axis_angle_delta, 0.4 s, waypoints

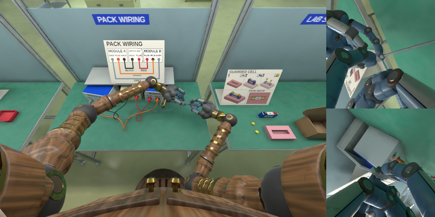R 650 -220 130, 69 63 -36, -64 76 11, 0, tips 0 34 114, 16 0 180, -1 -8 139, -15 0 180. L 657 -151 152, -11 -81 -57, -34 57 -75, 0, tips 0 -35 114, 25 0 179, -1 8 139, -25 0 179. Base. Head 0 56. Camera 108 0 878, 56 0 -83, 0 -100 0

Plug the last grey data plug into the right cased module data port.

right position: -0.5 0.0 -0.4; rotation: 0.05 -0.98 0.20 1.0; thumb: 0.0 0.0 0.6; index: -1.3 0.0 -0.7; middle: 0.1 -0.7 -1.2; ring: 1.2 0.0 -0.7
left position: 0.0 -0.4 -0.2; rotation: 0.78 -0.57 -0.26 0.1; thumb: 0.0 0.0 0.7; index: 0.0 0.0 0.0; middle: 0.0 0.8 -1.2; ring: 0.0 0.0 0.0
base: 0.0 0.0 0.0
